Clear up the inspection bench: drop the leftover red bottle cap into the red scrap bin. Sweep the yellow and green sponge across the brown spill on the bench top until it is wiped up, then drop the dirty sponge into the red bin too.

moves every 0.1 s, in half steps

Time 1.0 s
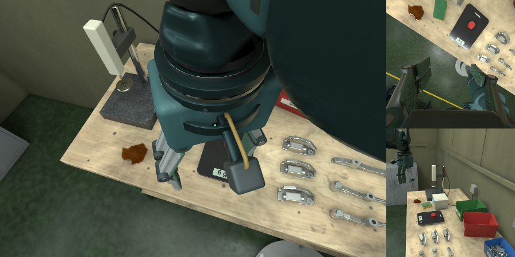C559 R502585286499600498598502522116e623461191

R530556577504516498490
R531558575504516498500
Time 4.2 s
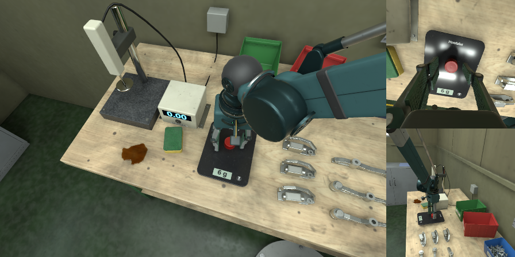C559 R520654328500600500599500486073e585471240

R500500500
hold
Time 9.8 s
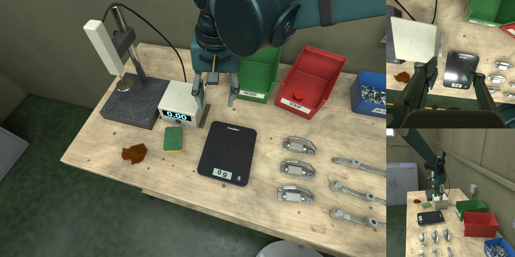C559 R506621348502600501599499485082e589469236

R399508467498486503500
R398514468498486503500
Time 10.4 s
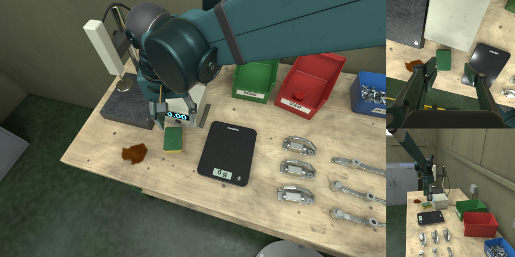C559 R475632338501600500600499498083e573475241

R451556483
R468544490
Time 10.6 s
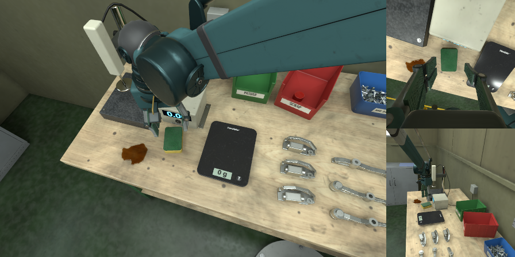C559 R471638337501600500600499499083e567478244

R485522494501500503500
R494506498501500503505
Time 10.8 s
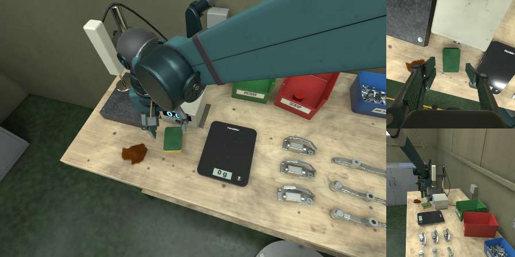C559 R469640336501600500600499499089e565479245

R501500498499500502496
hold
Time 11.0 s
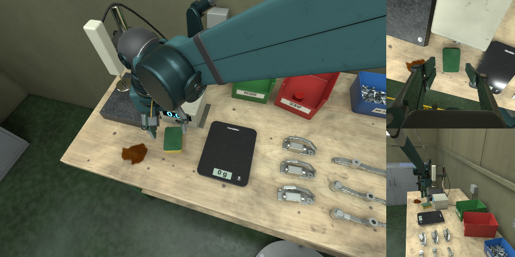C559 R469640336500600500600500499086e565479245

hold
hold
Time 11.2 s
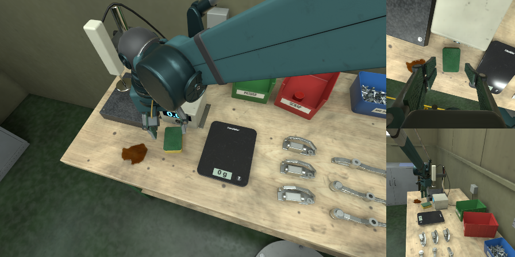C559 R470640336500600500600500499085e565479245

hold
R500526500
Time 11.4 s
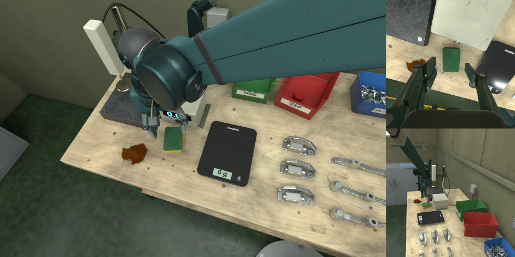C559 R470640336500600500600500499085e566479245

R499552502
R497558501
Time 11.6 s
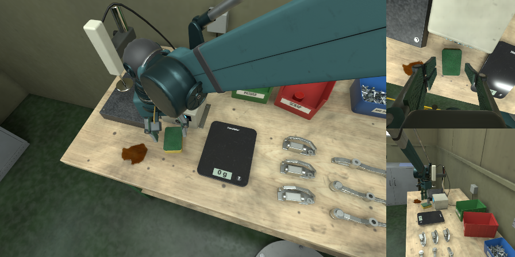C559 R469647336500600500600500499085e563481247

R501552496
R499544497
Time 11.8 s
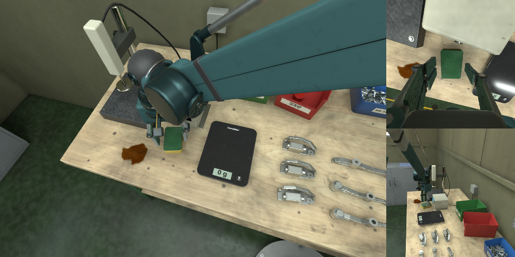C559 R469653336500600500600500499085e561483250

R500534500
R501518498
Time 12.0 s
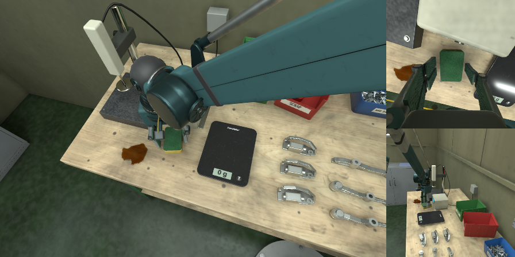C559 R470656336500600500600500499085e559485251

hold
hold
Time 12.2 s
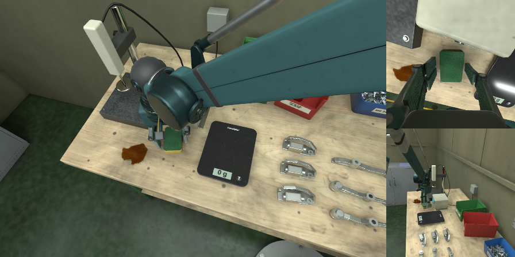C559 R469657336500600500600500499085e559485252

R500500500500500500461
hold
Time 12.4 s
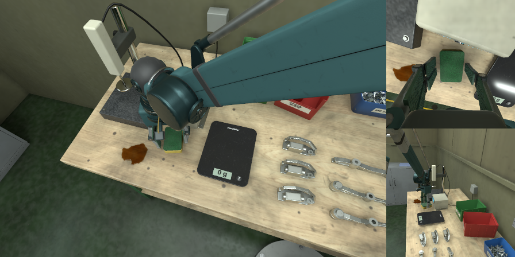C559 R469657336500600500600500499085e559485252

hold
hold
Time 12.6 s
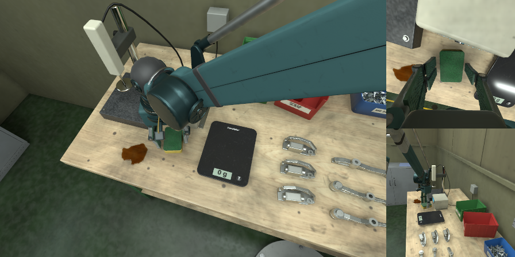C559 R469657336500600500600500499084e559485252

hold
hold
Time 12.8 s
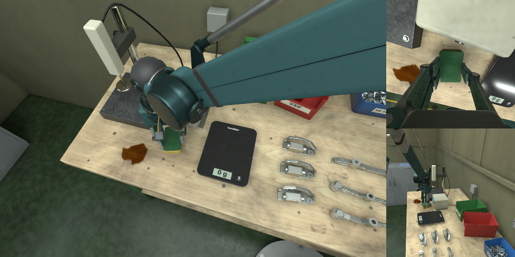C559 R469656336500600500600500499052e559485252

hold
hold
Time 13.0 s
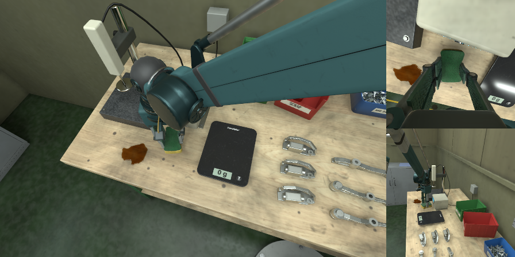C559 R469656336500600500600500499049e559485251

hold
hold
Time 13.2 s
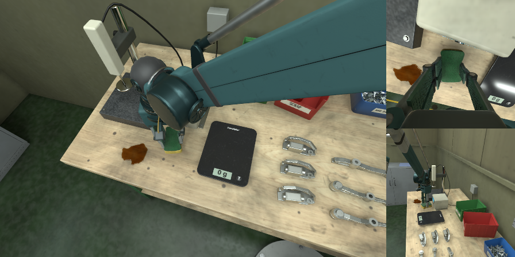C559 R469656336500600500600500499049e559485251

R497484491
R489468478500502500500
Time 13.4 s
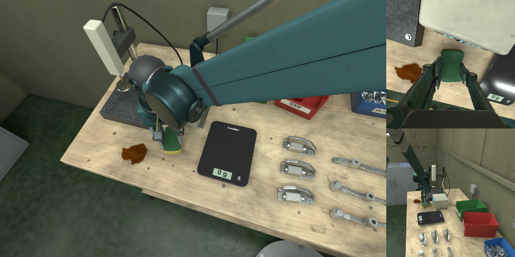C559 R469654334500600500600500498049e559484250

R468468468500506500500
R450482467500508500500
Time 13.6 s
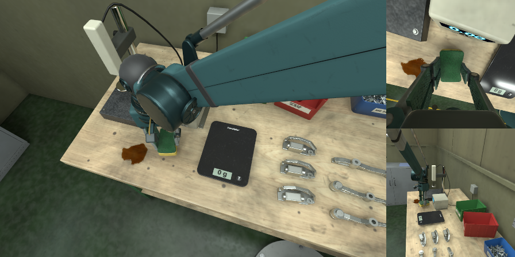C559 R464651331500600500600500496058e560483248

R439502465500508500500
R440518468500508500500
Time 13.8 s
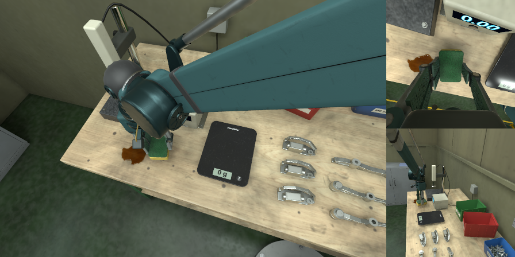C559 R457652327501600500600499492063e556484247

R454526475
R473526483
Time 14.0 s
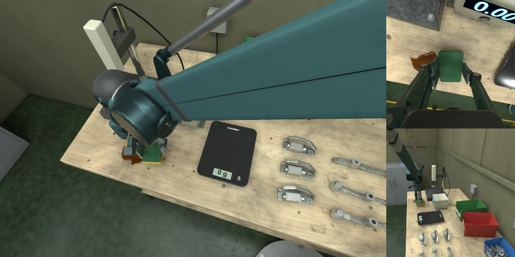C559 R453655324501600500600499491064e552486247

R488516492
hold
